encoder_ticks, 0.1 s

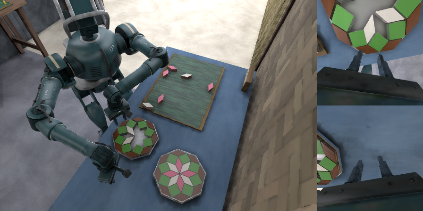R joints 103 33 -108 57 -75 87 -16, 598 -287 64, -1 0 -100, 61 -79 -1, 41. L joints 101 -4 -94 85 -78 86 84, 387 -108 64, 0 0 -100, -6 -100 0, 41. Torso joints 254. Base. Camera 916 -308 902, -45 39 -80, 66 75 0
3217,2424,823,2699,1196,3042,1869,41,3202,2008,974,3010,1157,3028,3003,41,254,0,0,2048

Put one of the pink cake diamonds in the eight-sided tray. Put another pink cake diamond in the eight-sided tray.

3217,2425,822,2695,1190,3038,1866,41,3202,2007,977,3014,1158,3029,2993,41,254,0,0,2048
